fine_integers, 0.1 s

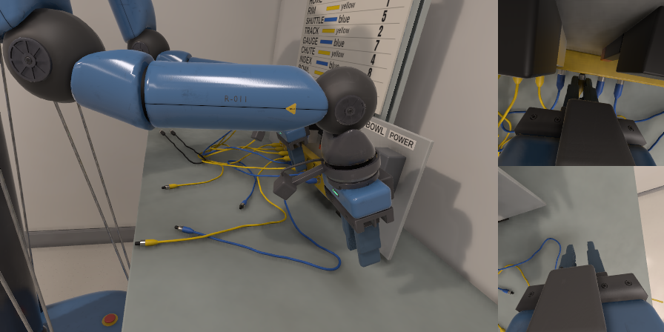R 630 -224 106, 38 6 -92, 16 -99 0, 25. L 608 172 71, 40 10 -91, 24 -97 0, 13. Base. Camera 430 -582 362, 6 92 -38, 99 -1 12
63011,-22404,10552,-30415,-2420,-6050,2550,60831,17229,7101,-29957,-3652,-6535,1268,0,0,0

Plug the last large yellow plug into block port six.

63222,-22367,10393,-30425,-2421,-6007,2550,61581,17343,7062,-29906,-3647,-6775,0,-7,-1,-1
